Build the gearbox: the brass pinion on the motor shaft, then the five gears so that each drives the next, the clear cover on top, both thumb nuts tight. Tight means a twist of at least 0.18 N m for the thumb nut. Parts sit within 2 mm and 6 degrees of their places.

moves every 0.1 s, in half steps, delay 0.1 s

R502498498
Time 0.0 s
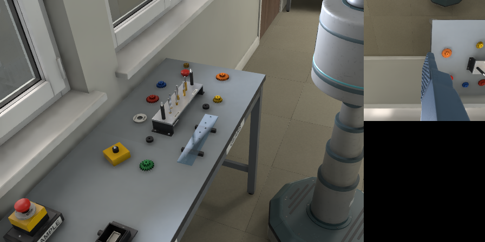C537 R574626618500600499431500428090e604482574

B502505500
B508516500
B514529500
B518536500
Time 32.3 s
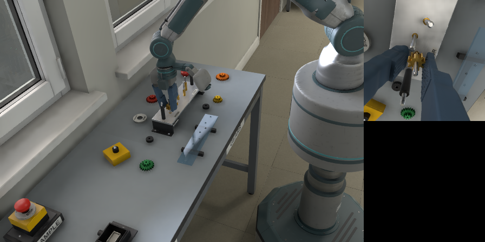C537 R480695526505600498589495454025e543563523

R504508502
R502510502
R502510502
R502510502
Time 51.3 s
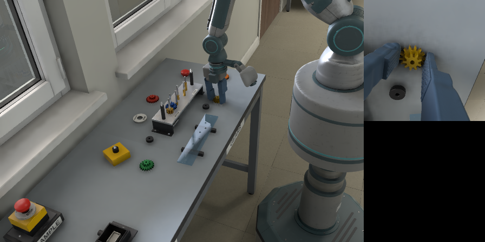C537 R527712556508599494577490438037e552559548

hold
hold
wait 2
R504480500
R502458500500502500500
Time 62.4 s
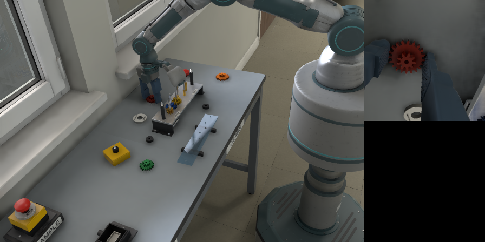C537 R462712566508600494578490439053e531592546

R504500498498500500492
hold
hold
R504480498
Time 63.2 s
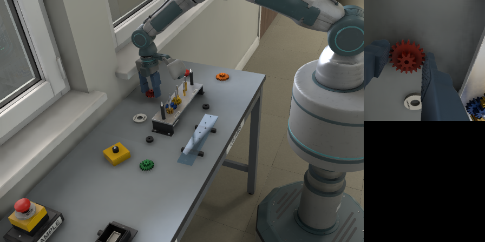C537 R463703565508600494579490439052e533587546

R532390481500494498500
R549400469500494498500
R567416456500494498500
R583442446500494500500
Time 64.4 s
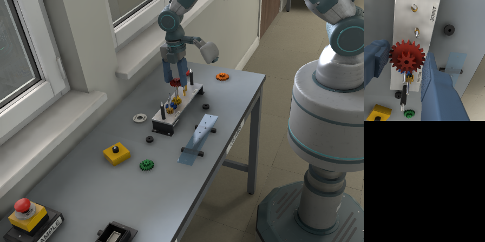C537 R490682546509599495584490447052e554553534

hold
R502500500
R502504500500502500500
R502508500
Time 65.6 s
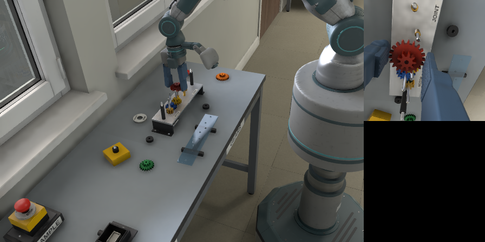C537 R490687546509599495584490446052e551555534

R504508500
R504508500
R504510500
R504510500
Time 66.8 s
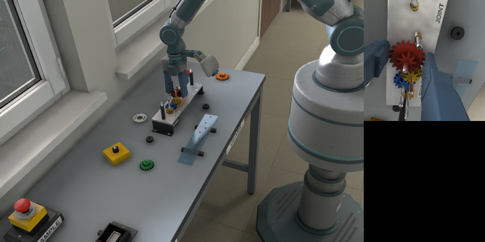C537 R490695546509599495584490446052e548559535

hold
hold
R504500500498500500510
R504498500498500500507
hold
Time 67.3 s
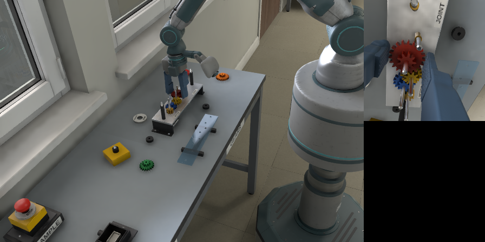C537 R490695546508600495584490446052e547560535

R504496500
hold
R504494498
R504494498
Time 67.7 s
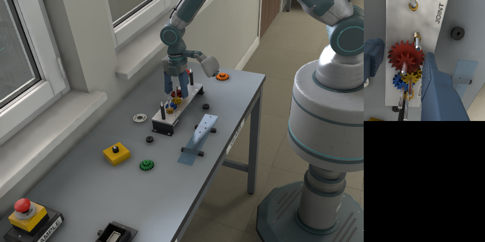C537 R491695546508599494584490447060e548560535

R504490498
R504478500
R504466500
R502454500
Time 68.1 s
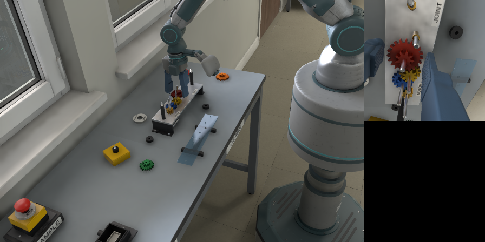C537 R491693545509599494584490447060e549558535

R502450500
R502446500
R502448498
R498452484
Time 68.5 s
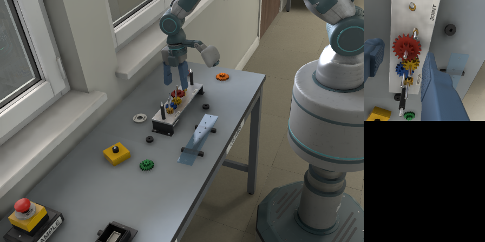C537 R491684545508599494584490447060e553553534

R491462464
R480474439500498500500
R474488417
R469496401500496500500
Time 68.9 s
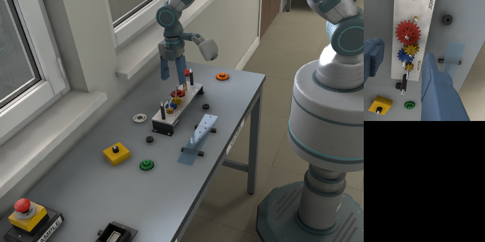C537 R489676540508599494584490447060e555550530

R467498395500496500500
R465496391500496500500
R465498391498496500500
R465498391498496502500
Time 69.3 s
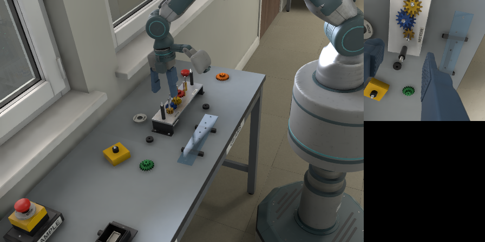C537 R481676517509599495585490449060e551554519

R465500393498496502500
R465506393
R465518393498496500500
R465532397
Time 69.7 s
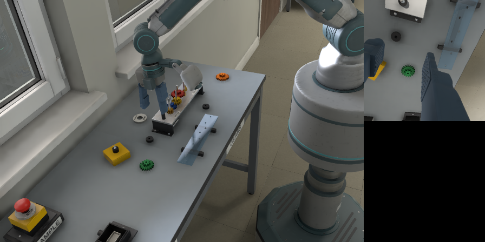C537 R473676497509599495587490451060e546560508

R467546405498496502500
R474566421498496502500
R480582439498496502500
R489590462498496502500
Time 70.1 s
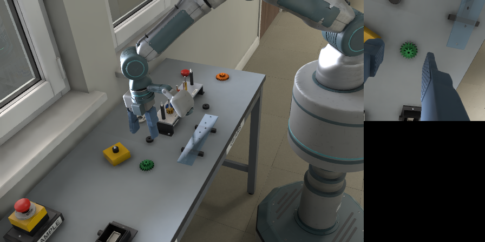C537 R465686475510599496588489454060e539573497

R496584482
R500562494
R500540500500498502500
R502518502
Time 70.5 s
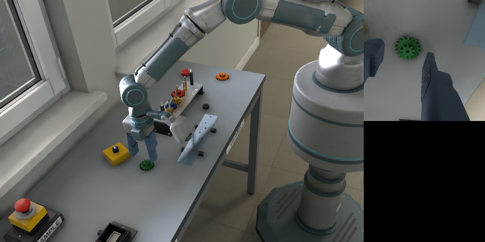C537 R463703469510599495589489455060e533585493

hold
hold
hold
R502498500500502500500
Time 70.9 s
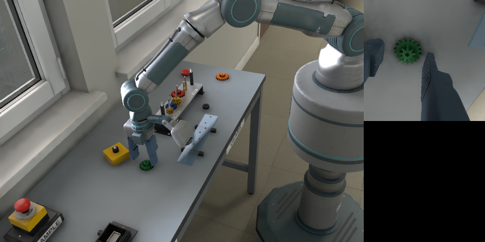C537 R463706469509599496589490456060e533587493

R502502498500506500500
R502506496500510500500
R502508496500514500500
R502508496498514500500
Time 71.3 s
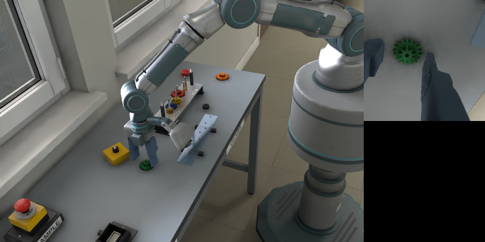C537 R463707469509599495587490452060e532587493

R500508496498514500500
R500508498500514500500
R500508498500510502500
R502508500
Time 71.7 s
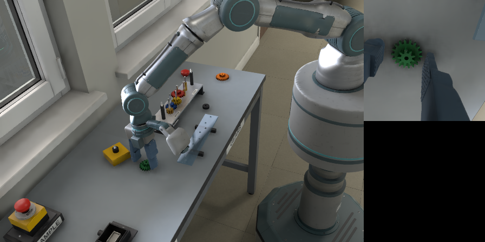C537 R462710468509599494581489443060e531589493

R502508502500500500496
R500508502
R500508502
hold
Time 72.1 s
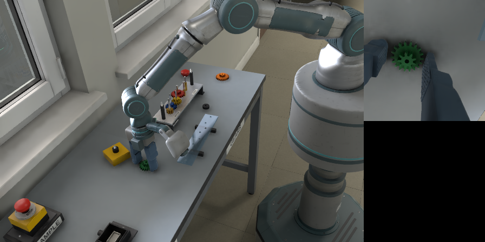C537 R462712468509599494581489442056e531591493

R502500500
hold
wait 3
R502498500498500500496
R502498502498500500487
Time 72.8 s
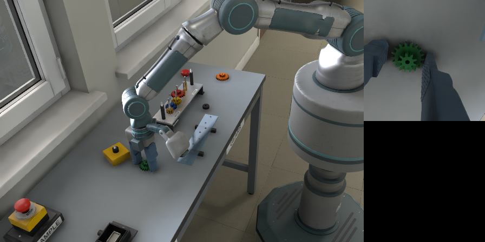C537 R462712469508599494581490442055e531591493

hold
hold
hold
R504498500500500500493
hold
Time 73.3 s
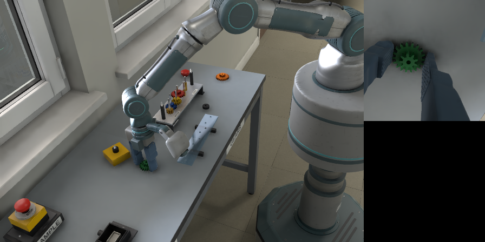C537 R462712469508599494581490442048e531591493

R502498500500500498504
R502498500
hold
hold
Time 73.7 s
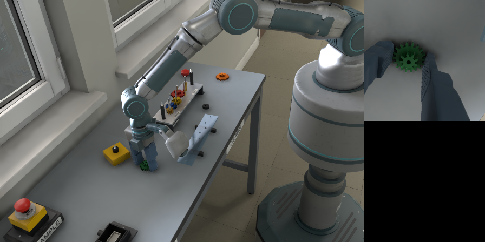C537 R462712469509599494581490442047e531592493

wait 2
R504482500
R504460500
R504430504
R506412510500498500500
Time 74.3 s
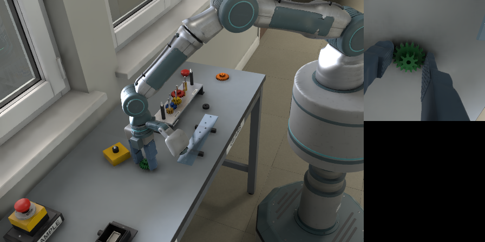C537 R462709469509599494581489442047e531589493

R511400522500494500500
R517402536500494500500
R524410555500494500500
R530422571500494498500
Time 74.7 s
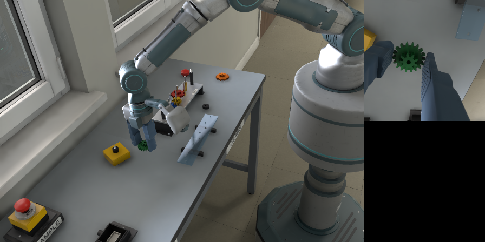C537 R463690473508599494583490445047e537576497

R536440585502494498500
R539456593502494498500
R541472599502494500500
R543484601502494500500
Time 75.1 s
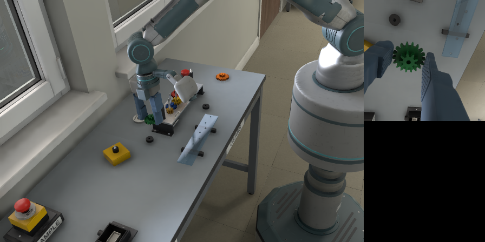C537 R470678489509599494585489449047e545562506

R543492603502494500500
R543496603502494498500
R543496603502494498500
R543498603502494500500
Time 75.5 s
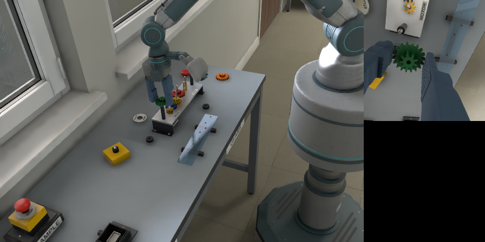C537 R479676510509599494587490453047e550555516

R543496601500494500500
R543498601500494500500
R543498603502494500500
R543502601
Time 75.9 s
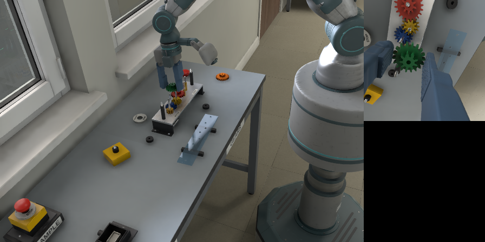C537 R488676532509599494590489457047e555550526

R536508589502496498500
R530518573502496498500
R519526543
R511526520502498500500
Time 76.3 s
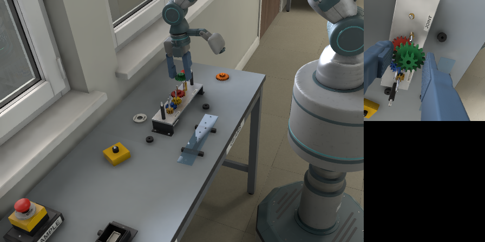C537 R495678550510599495591489460047e558550535

R504516504
hold
hold
hold
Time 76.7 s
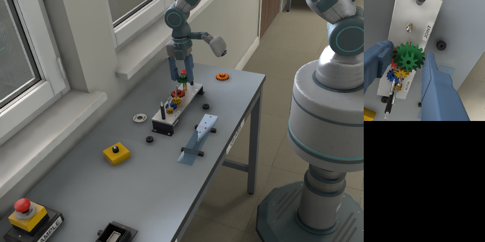C537 R496682553510599496591489460047e556551537

R502498500
R500502500500500502500
R500506500
R502508500
R502508500
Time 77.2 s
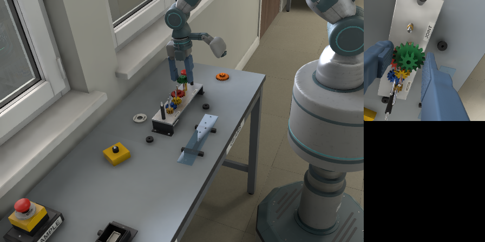C537 R496683553509599496591490460047e556552537

R502508500
R502508500
R504510500
R504510500
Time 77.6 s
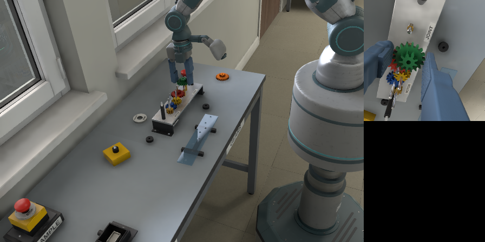C537 R496685553509599496591490460047e555553537

R502510500
R502508500
R502508500
R504508500
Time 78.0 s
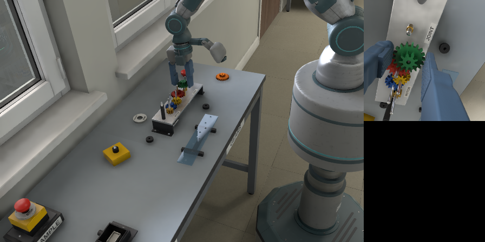C537 R496688553509599496591490460047e553554538

R502510500
R502510500
R502510500
R502508500
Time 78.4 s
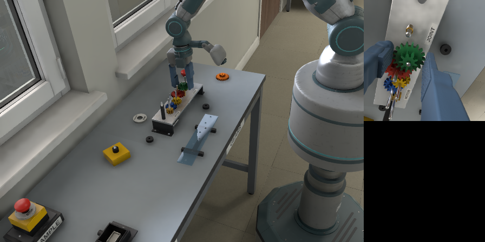C537 R496691553509599496591490460047e552556538

R502508500
R502506500
hold
hold
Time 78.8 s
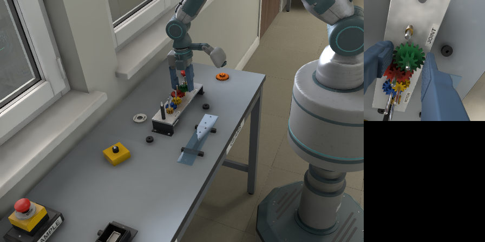C537 R496693553509599496591490460047e551557538

R504500500500500500510
R504498500500500500507
hold
R504496498
hold
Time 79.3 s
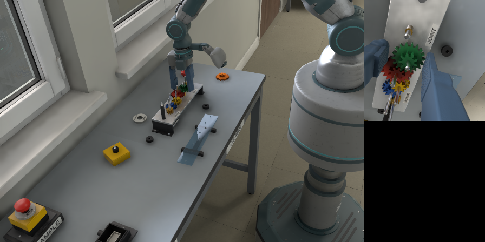C537 R496693553509600496591490460054e551557538

R504494500
R504494500
R506490500
R506478498
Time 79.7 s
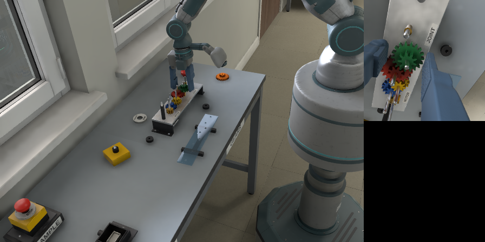C537 R497692552509599496591490460054e551556538

R504464500
R502444500
R504430502
R514434512
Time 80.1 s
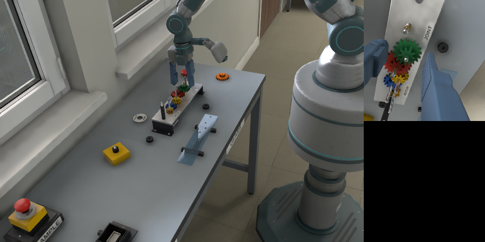C537 R497686552509600496591490460054e555552537

R527454525500500500514
R543476547
R558490564
R570496576
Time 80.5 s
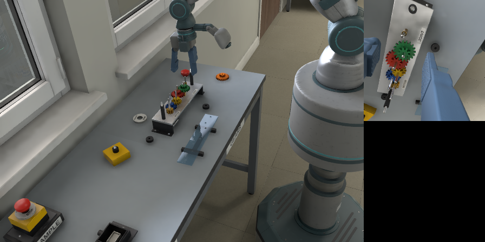C537 R502676557509600496591490460068e562546538

R574498580
R576498580
R576502580
R574510582
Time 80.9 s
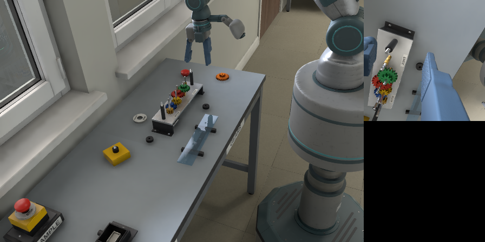C537 R515676571508600495591490460069e570543545

R574520580
R570534576
R566550570502498498500
R554568561
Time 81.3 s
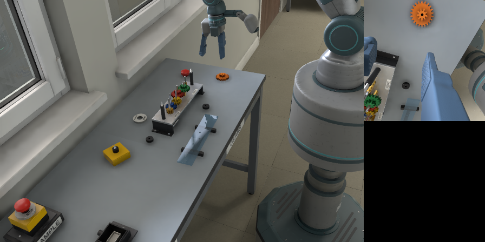C537 R532680589508600495591490460069e576543555

R541582547
R527588527
R514580514
R504560504
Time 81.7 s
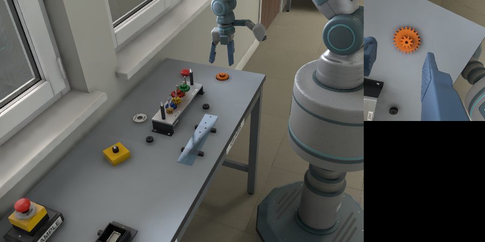C537 R540694599509599495592490461068e572552567

R500538500
R500518498
hold
hold
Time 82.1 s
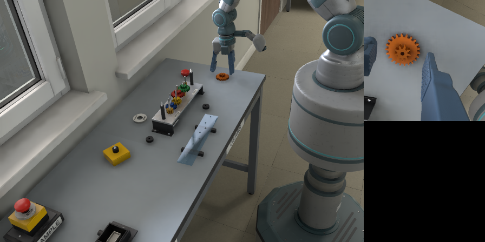C537 R541706600509599496592490461068e568558571

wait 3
R500498498
hold
hold
R500498498
hold
hold
R502502498
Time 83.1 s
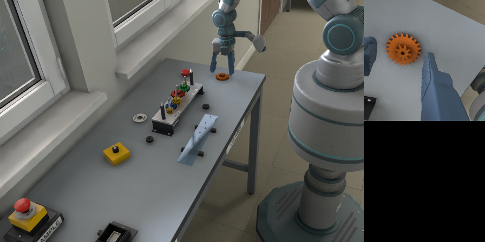C537 R541706600509599496592490461068e568558571

R500508498
R500510500500502500500
R500510500
R500510498500502500500
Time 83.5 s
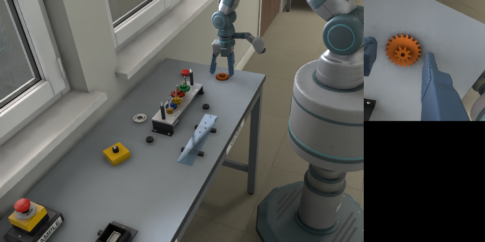C537 R541708600509599496591490461068e567559571

R500510498
R500510500
R500510500
R500508500500500500497
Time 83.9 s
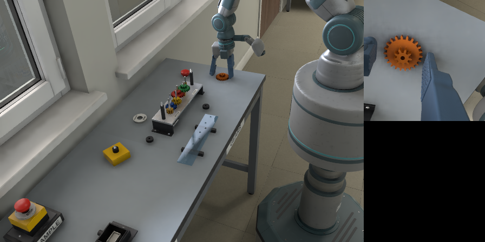C537 R540711600509599496591490460068e566561572

R498508500
R498508500
hold
hold
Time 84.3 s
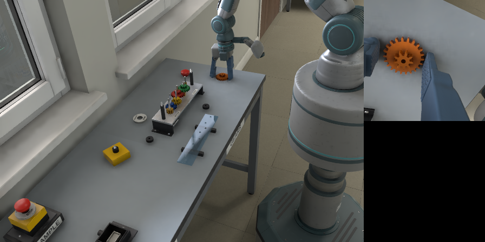C537 R540713600509599496591490460065e565563573

hold
hold
R500498500500500500495
R498498500500500500487
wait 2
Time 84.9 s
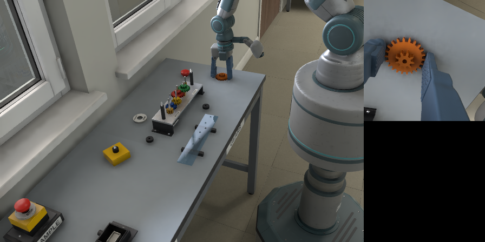C537 R539712600509599496591490460058e565563573

hold
R504500498500500500492
hold
hold
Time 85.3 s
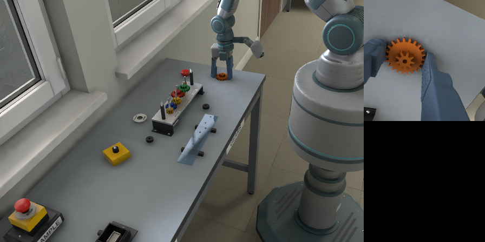C537 R540712600509600496591490460057e565563573

hold
R502482498500500498504
R500462498
R498434496
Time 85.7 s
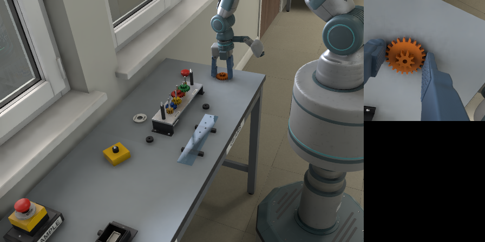C537 R540710600510599496591489460057e565562573

R496414492
R486402482
R475402473
R459410457500498500500
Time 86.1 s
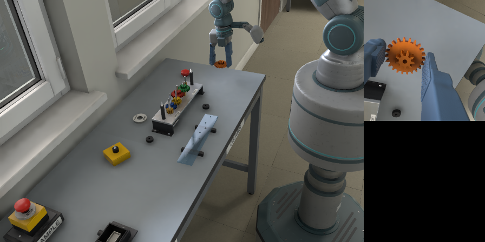C537 R537693598510599496591490460058e571552565

R447424445
R436442434
R430458430
R426472426
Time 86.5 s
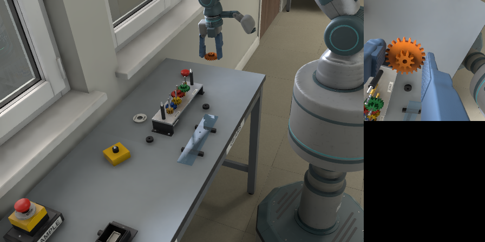C537 R527680588510599497591490461058e573544554

R426482422
R426492422498498502500
R426500424
R432510432
